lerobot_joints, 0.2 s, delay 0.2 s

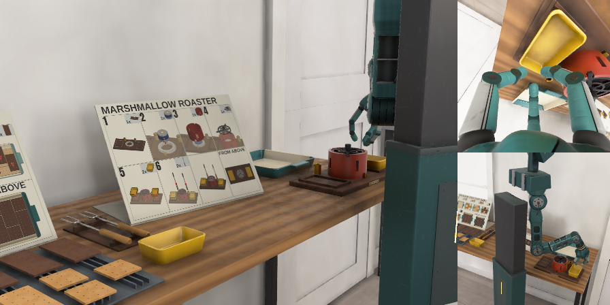R joints 35 -3 120 -3 -80 -146, 382 -164 105, 22 22 -95, -46 88 10, 28, tips 0 -22 153, 19 11 152, -20 11 153. Torso joints 811. Base. Camera -1020 910 408, 90 -39 -20, -40 -92 0
{"j1.pos": 34.9, "j2.pos": -2.7, "j3.pos": 120.0, "j4.pos": -3.5, "j5.pos": -79.9, "j6.pos": -146.2, "grip.pos": 19, "thumb_x.pos": 0.0, "thumb_y.pos": -22.0, "thumb_z.pos": 152.7, "index_x.pos": 19.5, "index_y.pos": 11.2, "index_z.pos": 152.2, "middle_x.pos": -19.8, "middle_y.pos": 11.4, "middle_z.pos": 152.8, "t1.pos": 811.2, "forward.pos": 0.0, "left.pos": 0.0, "turn_left.pos": 0.0}

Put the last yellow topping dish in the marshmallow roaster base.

{"j1.pos": 6.3, "j2.pos": -4.1, "j3.pos": 129.7, "j4.pos": -25.3, "j5.pos": -85.5, "j6.pos": -129.7, "grip.pos": 19, "thumb_x.pos": 0.0, "thumb_y.pos": -22.0, "thumb_z.pos": 152.8, "index_x.pos": 19.9, "index_y.pos": 11.2, "index_z.pos": 152.4, "middle_x.pos": -19.9, "middle_y.pos": 11.2, "middle_z.pos": 152.8, "t1.pos": 811.2, "forward.pos": -0.1, "left.pos": 0.0, "turn_left.pos": 0.0}
